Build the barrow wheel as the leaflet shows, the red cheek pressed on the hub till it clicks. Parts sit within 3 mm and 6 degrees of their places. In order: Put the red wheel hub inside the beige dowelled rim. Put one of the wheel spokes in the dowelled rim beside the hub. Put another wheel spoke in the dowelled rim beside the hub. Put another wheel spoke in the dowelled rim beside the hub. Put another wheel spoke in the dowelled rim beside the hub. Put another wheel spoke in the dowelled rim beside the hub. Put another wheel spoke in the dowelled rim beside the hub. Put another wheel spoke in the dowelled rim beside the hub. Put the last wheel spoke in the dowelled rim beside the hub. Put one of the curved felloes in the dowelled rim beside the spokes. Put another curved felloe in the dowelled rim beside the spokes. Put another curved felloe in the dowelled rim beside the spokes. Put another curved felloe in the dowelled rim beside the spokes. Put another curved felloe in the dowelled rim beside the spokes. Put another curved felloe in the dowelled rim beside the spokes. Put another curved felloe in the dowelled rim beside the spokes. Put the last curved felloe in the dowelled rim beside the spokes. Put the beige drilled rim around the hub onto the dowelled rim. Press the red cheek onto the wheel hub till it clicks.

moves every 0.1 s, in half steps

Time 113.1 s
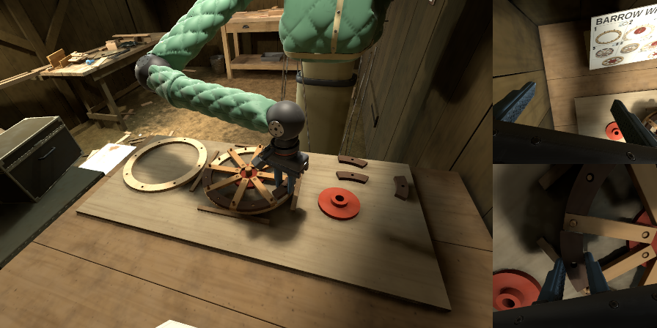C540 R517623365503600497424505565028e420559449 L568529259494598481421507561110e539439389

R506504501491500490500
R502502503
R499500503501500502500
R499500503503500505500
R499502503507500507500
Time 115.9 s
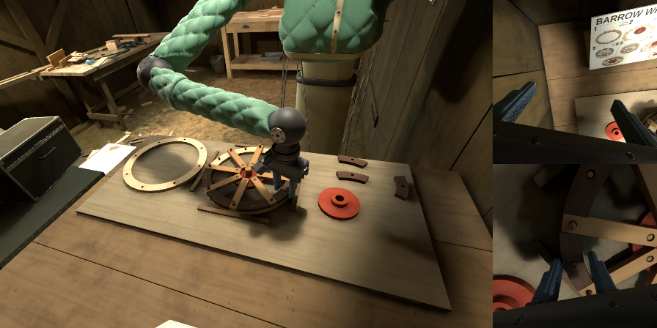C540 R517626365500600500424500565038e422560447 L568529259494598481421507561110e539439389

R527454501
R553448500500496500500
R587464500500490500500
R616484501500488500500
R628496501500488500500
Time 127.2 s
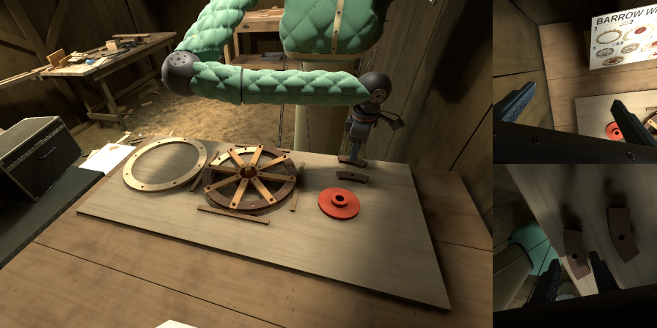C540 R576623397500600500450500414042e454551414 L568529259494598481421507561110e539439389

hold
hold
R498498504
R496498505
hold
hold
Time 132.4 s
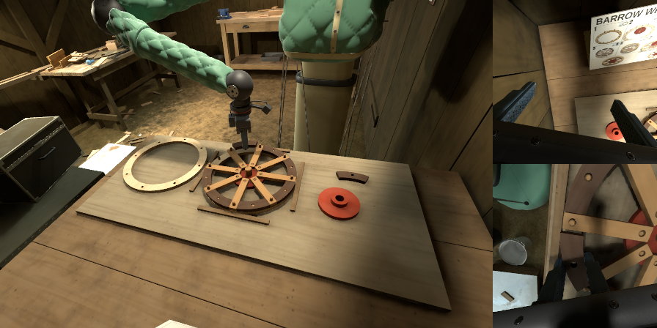C540 R488622421500600500508500400028e389519480 L568529259494598481421507561110e539439389

R502500503506500501500
R503504505516500502500
R503506505520502501500
R502504503
R503502501
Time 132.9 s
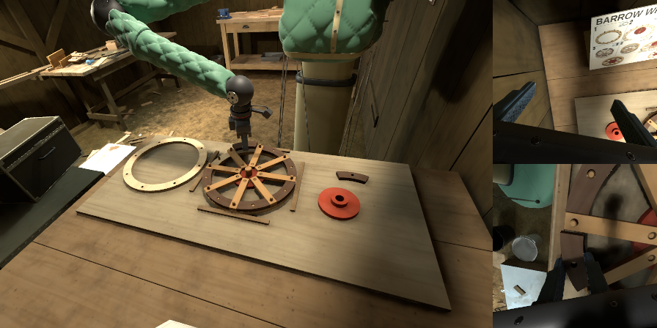C540 R488624422499599510507510401028e390520476 L568529259494598481421507561110e539439389

R503500498497500499500
R503500498493500500500
R503502501488500501500
R503504501487500499500
R503504501490500499500e499502506
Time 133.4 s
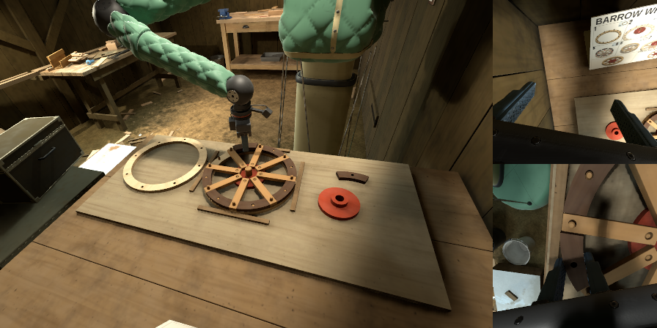C540 R488625421500600502507502400028e390521479 L567528259494598481421507561110e539439389

R503506501493500500500
R502506499
R501506502
hold
hold
hold
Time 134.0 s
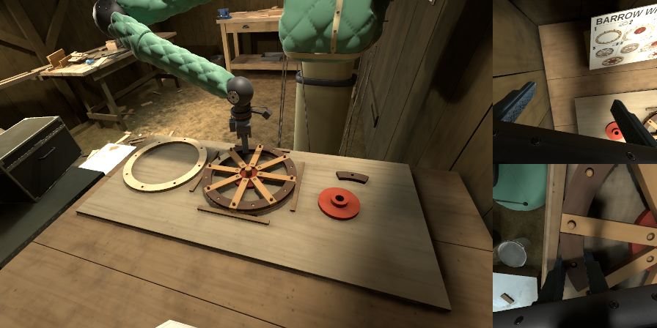C540 R488627421500600500507500400028e389522479 L568529259494598481421507561110e539439389

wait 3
R502500503
hold
hold
R504500502500500500514
R504500502500500500510
hold
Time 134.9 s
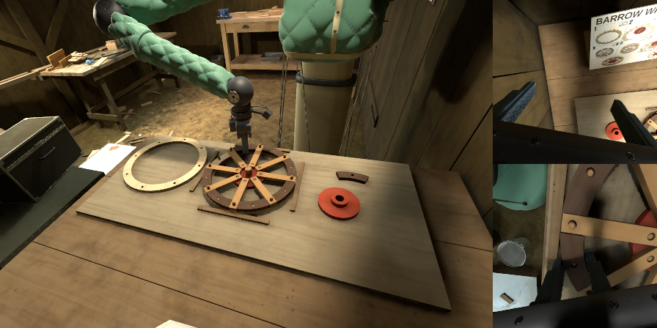C540 R488627421500600499507500400042e389522479 L568529259494598481421507561110e539439389

hold
R503496501
R503486501
R504474502500500500504
R517458493500502500500
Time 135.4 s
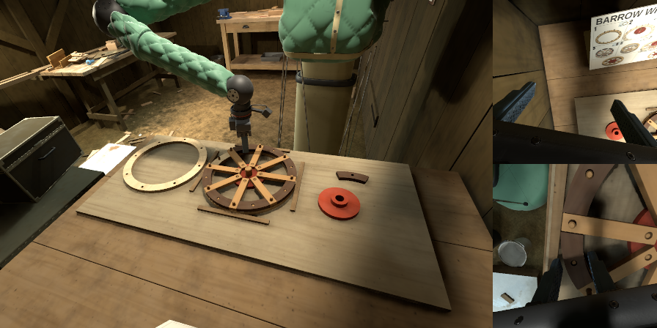C540 R488625421500600500507500400038e389521480 L568529259494598481421507561110e539439389

R535448484500504500500
R564458469500508500500e529496428
R589480457500514500500e546514399
R604492447500516500500e559528388
R613498443500516500500e572536384
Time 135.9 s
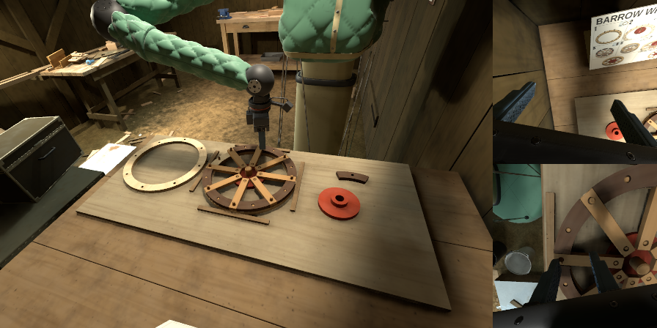C540 R507617412500600500497500400042e398522459 L568529259494598481421507561110e539439388

R615498445500516500500e576536391
R614496447500516500500e582536396
R612496448500516500500e585534404
R613498446500516500500e589534411
R617498441497518499500e596530414
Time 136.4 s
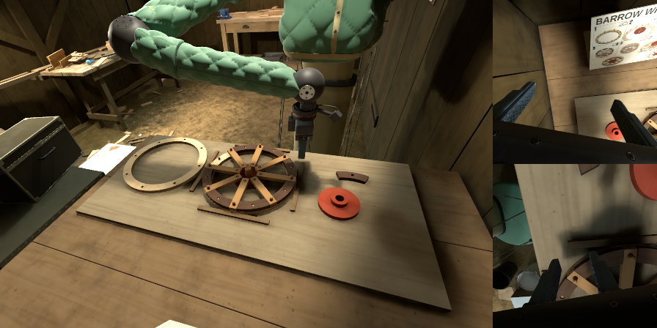C540 R537617396500600501482501402042e422531431 L568528259494598481421507561110e539439389

R613498443497516499500e596530424
R608498446500516500500e595532434
R605500448500516500500e592528440
R583508459497512499500
R565522471497508499500
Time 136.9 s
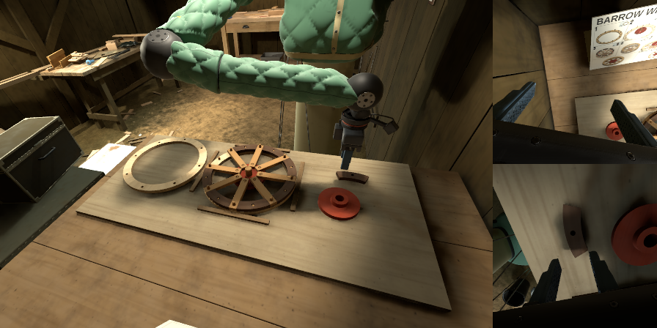C540 R565618382500600500468500405042e447538413 L568529259494598481421507561110e539439389

R538524484499506498500
R514520495
R502512499
hold
R499498503
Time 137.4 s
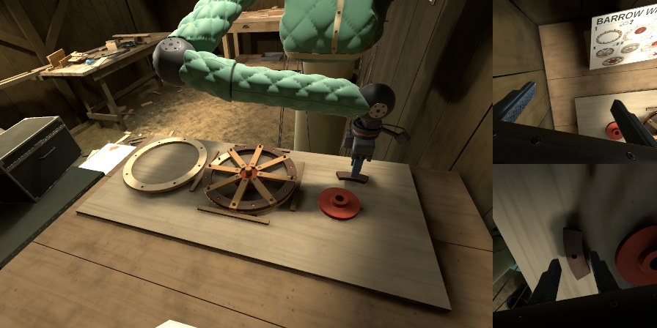C540 R570623379500600500465500406042e452542411 L568529259494598481421507561110e539439389

hold
hold
hold
hold
R498496504
hold
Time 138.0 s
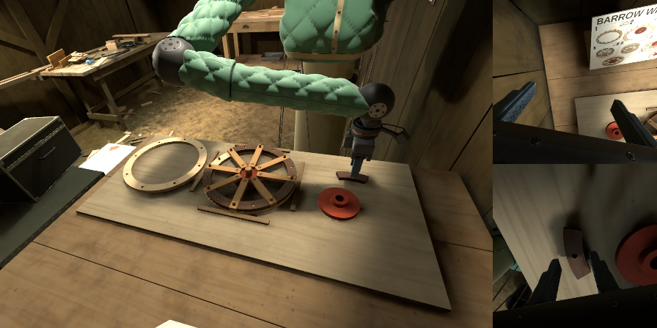C540 R570623379500600500465500406042e452542411 L568529259494598481421507561110e539439389

hold
hold
R501510502
R501522502
R499528503
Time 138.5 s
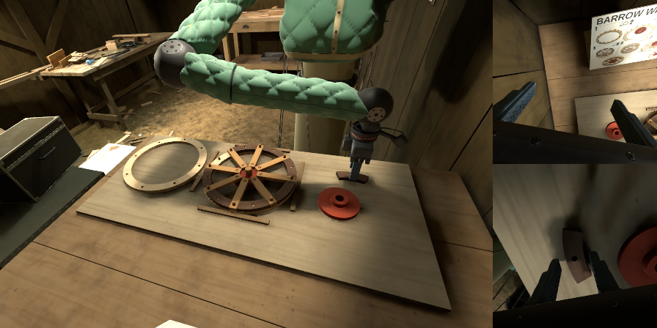C540 R570626379500600500465500406042e452543412 L568529259494598481421507561110e539439389

R498526501
R498518501
R501506502500500500460
R501500502500500500460
R499498503500500500460
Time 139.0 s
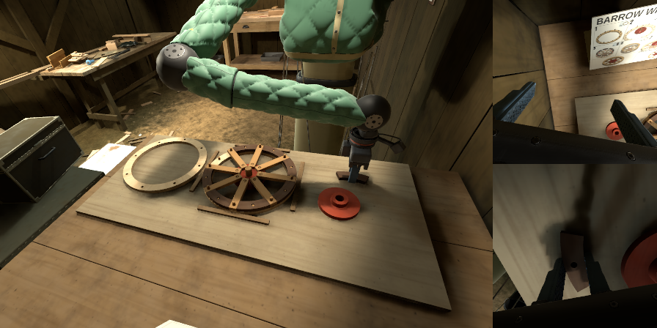C540 R570630379500600500465500406028e453546412 L568529259494598481421507561110e539439389

R499498503498500501472
R499494503
R501484502
R499470503
R488448508500496500500
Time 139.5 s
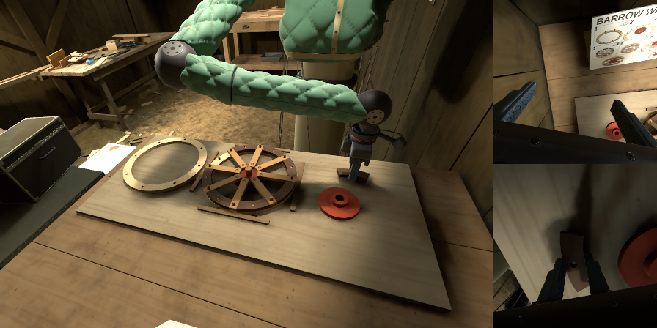C540 R569626379500600500466500406028e452544412 L568529259494598481421507561110e539439389

R473432511500490500500
R452446515500484500500
R432470524503478501500
R408488531503470501500
R390494533500464500500
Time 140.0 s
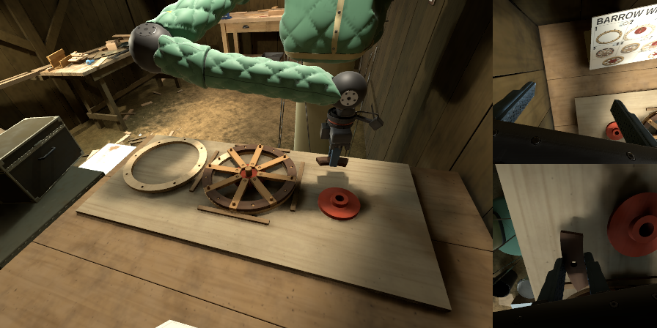C540 R554616384500600500483500401028e437534418 L568529259494598481421507561110e539439389

R382498536500460500500e402458569
R379498538500460500500e406458575
R379498538501460502500e409458580
R380498537501460502500e416462586
R380496537501458502500e417458592
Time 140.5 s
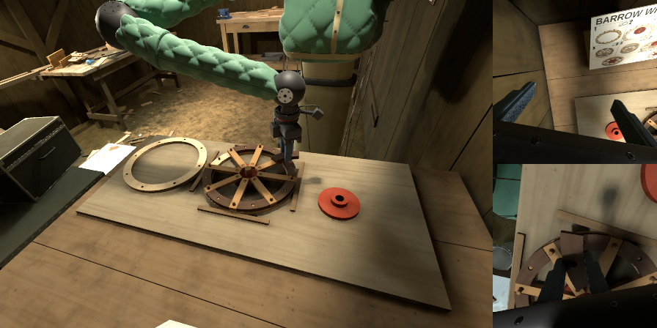C540 R521616393500600500521500402028e411522439 L568529259494598481421507561110e539439389

R380498537500460500500e427460595
R379498535500460500500e432462599
R380498537501460502500e437462600
R380496537501458502500e446466602
R384496535501460502500e452466600
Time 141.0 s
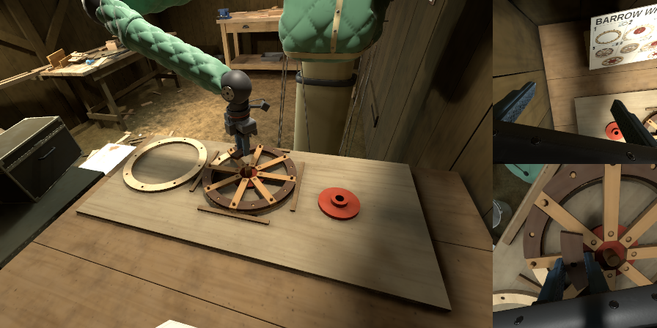C540 R488616403500600500556499417028e392511468 L567528259494598481421507561110e539439389

R395500534501464502500e464472587
R411502529501470502500e474482573
R432512521500476500500e482492556
R457522515500484500500
R482522505
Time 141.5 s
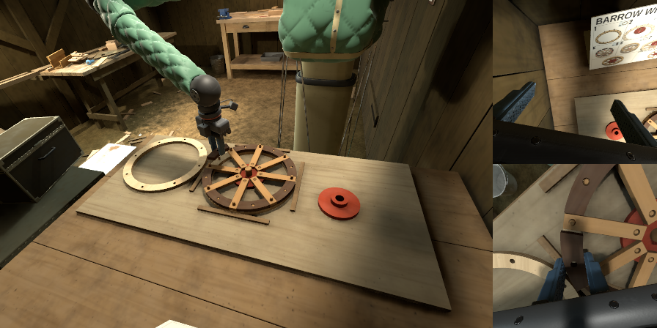C540 R465620410501600500576500435028e385506488 L568529259494598481421507561110e539439388

R497520502
R503510501
hold
hold
hold
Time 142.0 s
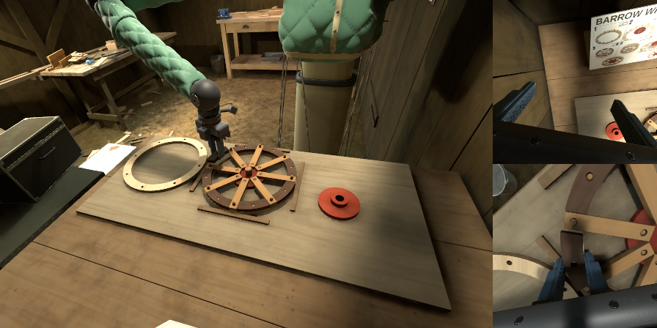C540 R465622410500600500576500435028e385508488 L567529259494598481421507561110e539439389

hold
hold
R504498499
R506498498
hold
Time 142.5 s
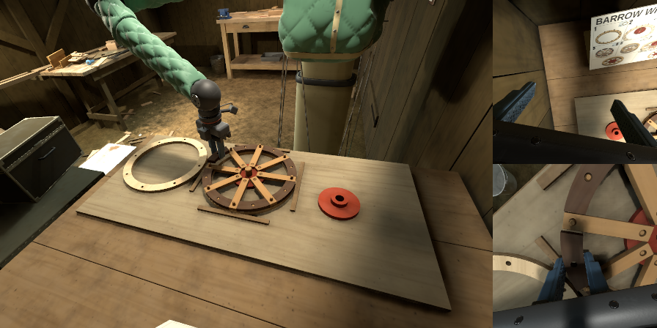C540 R465622409500600500576500435028e385508487 L568529259494598481421507561110e539439389

hold
hold
R502496503501500502500
R501500504507500510500
R499504506514500517500
R499504503
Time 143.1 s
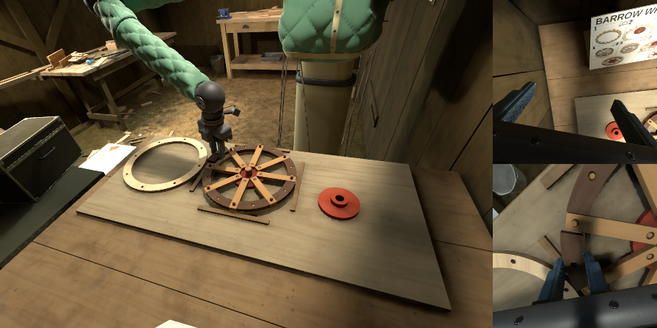C540 R465623410493600506575509435028e387508482 L568528259494598481421507561110e539439389

R503502501
R506500501
R507498500498500497500
R506500498493500493500
R503502501492500491500
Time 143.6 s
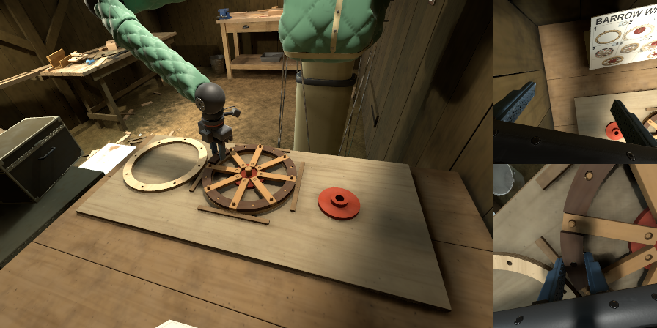C540 R465624409496600503576505435028e387509482 L567528259494598481421507561110e539439389

R503504501492500491500
R503506501494500494500
R503508501
R503506501499500498500
R504504502
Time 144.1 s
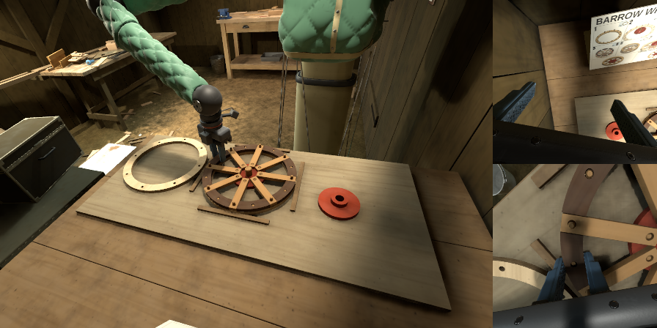C540 R465627409500600500576500435028e386510486 L568529259494598481421507561110e539439388

hold
hold
R503496501
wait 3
R502498503500500500514
R502498503500500500510
hold
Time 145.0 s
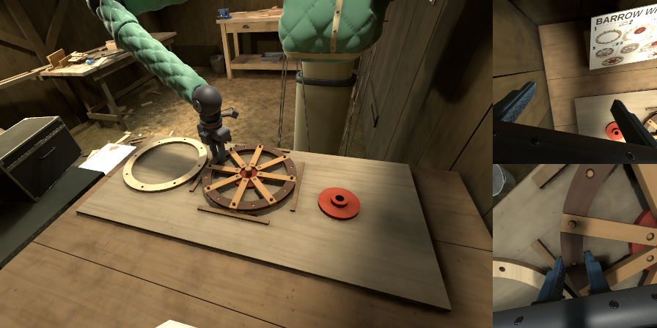C540 R465627409500600500576500435038e386511486 L568529259494598481421507561110e539439389

R503496501
R503492501
R503484501
R499472498501498502500
R487456492
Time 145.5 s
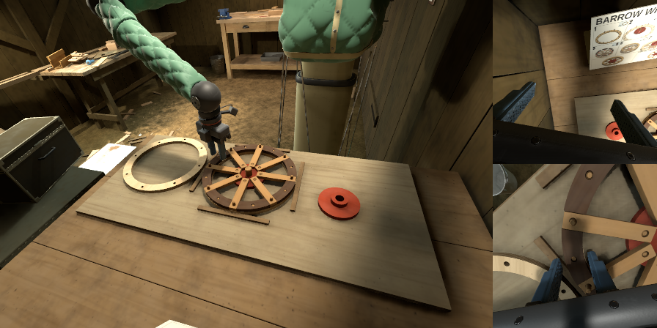C540 R465622409500600500576500435038e385509487 L567529259494598481421507561110e539439389

R470454477
R447468461
R428482450500502500500e498484501
R423494446e502490492
R430504450e505500482
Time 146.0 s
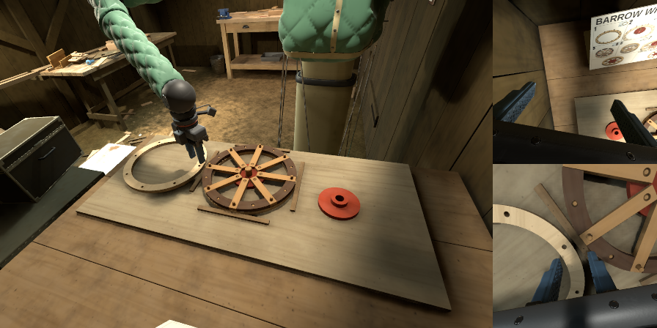C540 R448617397500600501576500435038e384504490 L567529259494598481421507561110e539439388

R447516461e505508479
R467522476
R485520488
R496514498
R501506502
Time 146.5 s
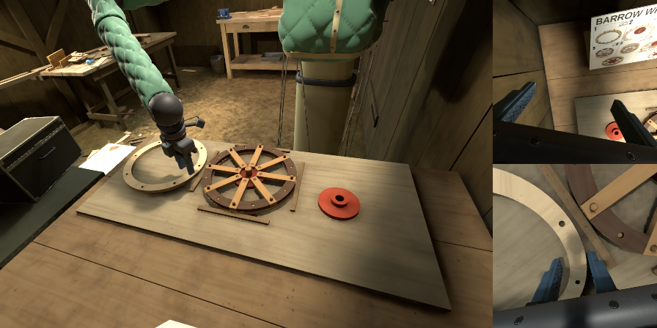C540 R441623392500600501576500435038e385505488 L568529259494598481421507561110e539438389

hold
hold
R503508501
R503520501
R503526501
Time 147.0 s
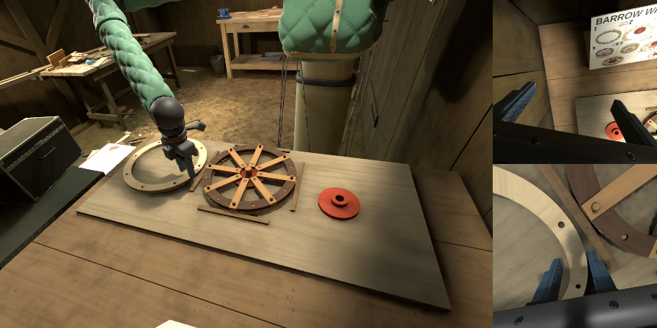C540 R440626392500600500576500435038e385507487 L568529259494598481421507561110e539439389

R504526499
R504518502
hold
R501498502
R503498501498500501462
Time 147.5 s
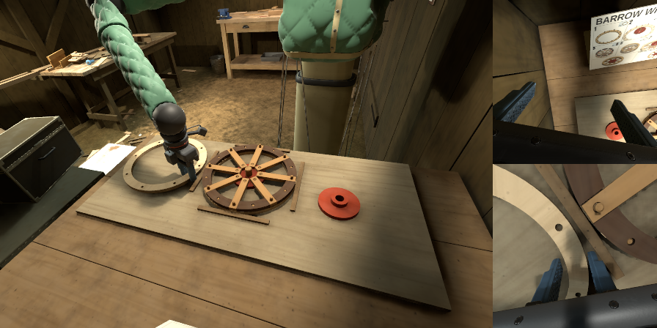C540 R441630392500600500576500435038e386509486 L568529259494598481421507561110e539438389

hold
hold
hold
R501494502
R501484502
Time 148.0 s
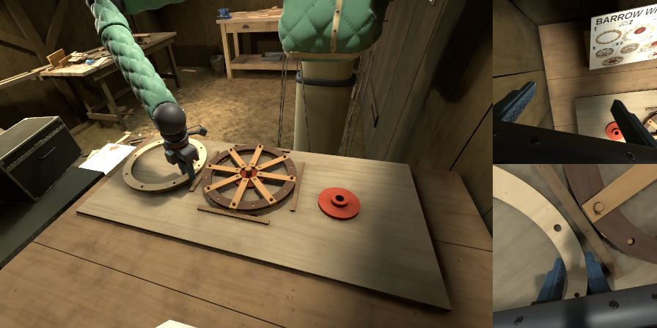C540 R441630392500600500576500435029e386509486 L568529259494598481421507561110e539439389

R506470501
R513448498
R524432493e504474481
R544442487
R564464481
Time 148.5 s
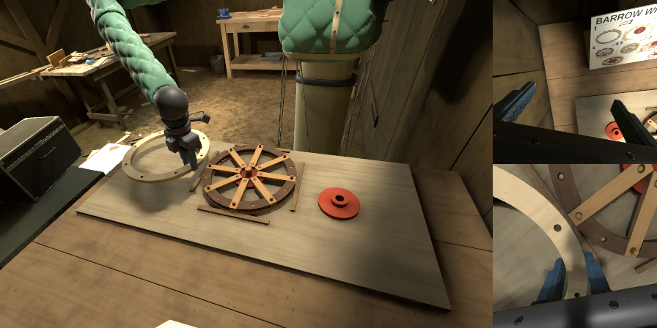C540 R447617390500600499576500435029e385504485 L568528259494598481421507561110e539439389

R582484471
R597494466e532510411
R609496465e541514400
R617496462e548518396
R620496463e552522398
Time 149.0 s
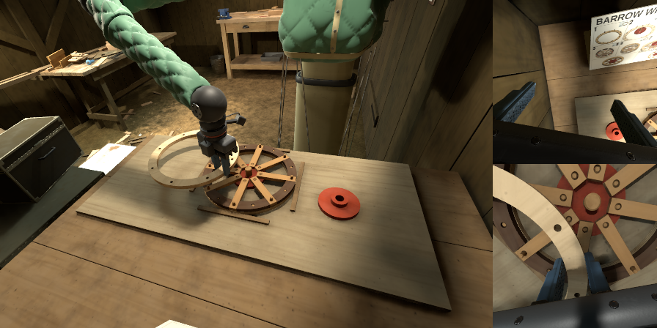C540 R475616380500600500575500434029e394506464 L568529259494598481421507561110e539439389

R617496462e557520399
R617496462e561518401
R617496462e568518401
R610496462501498502500
R599498467
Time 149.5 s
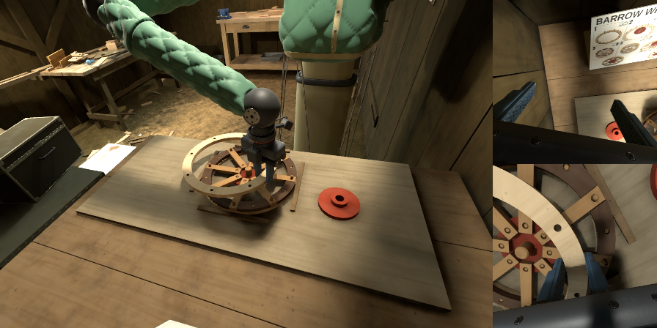C540 R505616369500600500576500435029e410510439 L568529259494598481421507561110e539438389

R581504474
R561506480
R539510490
R518510498
R506506501
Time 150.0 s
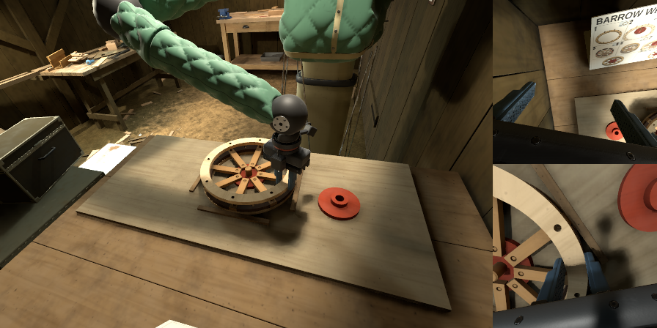C540 R517619365500600500576500435029e420514428 L568529259494598481421507561110e539438389

hold
hold
hold
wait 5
R502498503
R501502504502500503500
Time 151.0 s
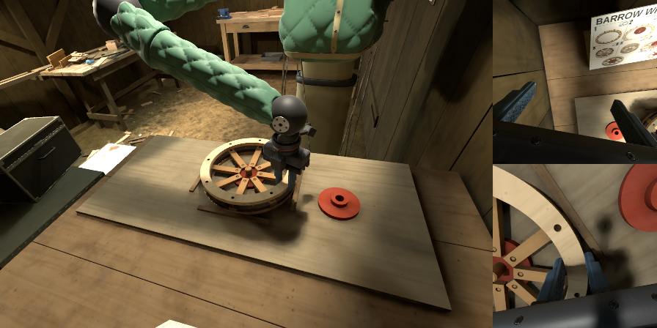C540 R517620365500600500576500435029e420514428 L568529259494598481421507561110e539438389

R499504503503500505500
R501504502
R503506501
R503506501
R501504502
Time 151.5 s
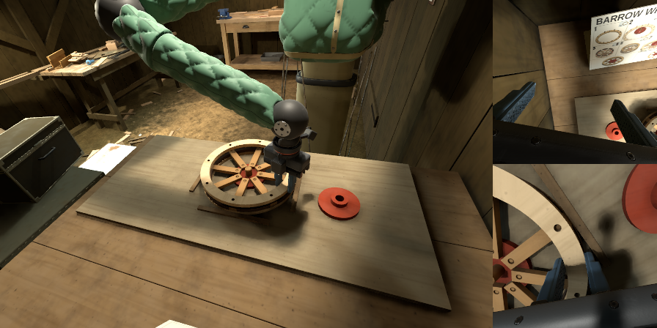C540 R517622365498600501576502435029e421515427 L568529259494598481421507561110e539438389

R501506502500500500500
R501506502
R501504502500500500500
R502502503500500500500
hold
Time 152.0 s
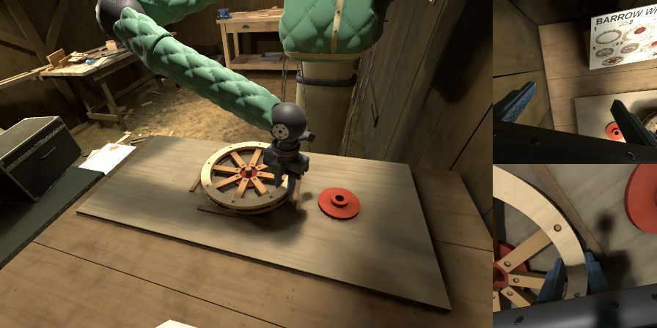C540 R517624365500600500576500435029e421517428 L568529259494598481421507561110e539438389

hold
hold
R503498501500500500514
R503498501500500500509
hold
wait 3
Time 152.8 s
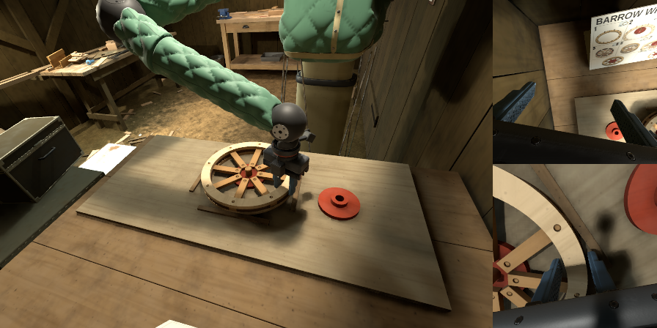C540 R517624365500600500576500435038e421517428 L568529259494598481421507561110e539438389

R501492502
R502480503
R513470498500500500522e508488490
R530464492e522484475
R559470484e539498462
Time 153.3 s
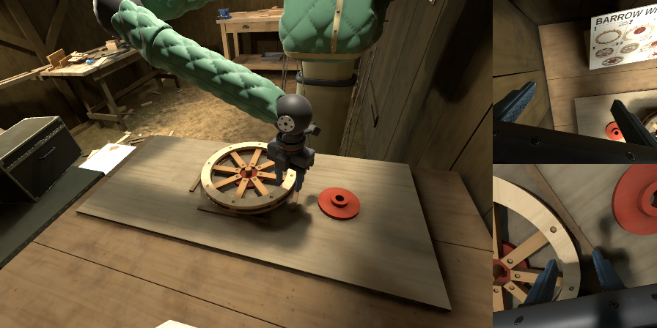C540 R520618364500600500576500435060e422513426 L567529259494598481421507561110e539438389

R589484474500498500500e564516445
R607494469500496500500e582524435
R609496468e586522438
R593500473e576522449
R574504481
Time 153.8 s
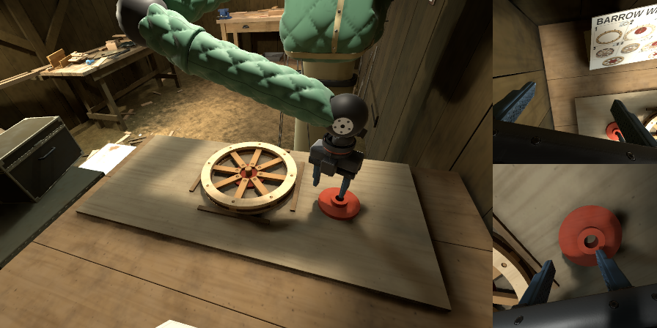C540 R544617356500600500577501436060e441516411 L568529259494598481421507561110e539438389

R553510489499498498500
R527512494
R512510499
hold
hold
hold
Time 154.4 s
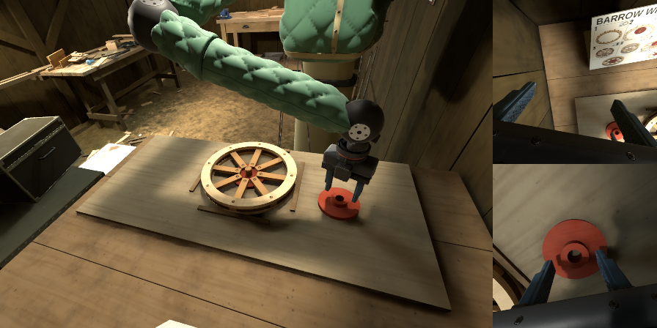C540 R552620354500600500578500437060e448519408 L568529259494598481421507561110e539438389

hold
hold
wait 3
R499508503
R499522503
R499528503
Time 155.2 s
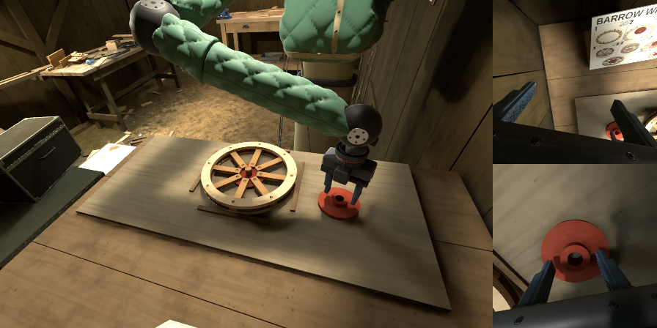C540 R552624354500600500578500437060e448521408 L568529259494598481421507561110e539438389

R501526502
R501516502
R501506502498500501460
R499500503498500501460
R499498503500500500460
